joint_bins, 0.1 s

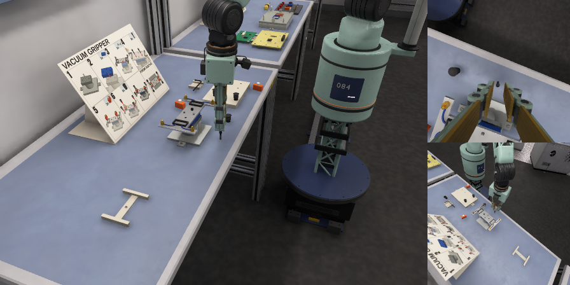R joints 28 44 99 -1 37 48, 737 -379 75, 0 -1 -100, 97 25 0, 24. Torso joints 155. Base. Camera 1628 -59 682, -75 -29 -59, -36 93 0

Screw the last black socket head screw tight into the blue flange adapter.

128 128 128 128 128 128 35 128 128 128 128
